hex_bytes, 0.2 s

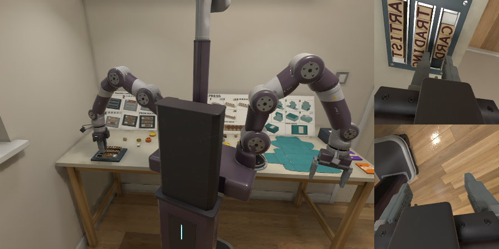R 563 527 641, 0 100 1, 90 0 -44, 94. L -483 611 1000, -1 100 0, -4 0 -100, 25. Base. Camera 674, 0 41 91, 100 -1 0

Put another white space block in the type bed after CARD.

8008008008008008000009416B67E08017FB681BBA800800800
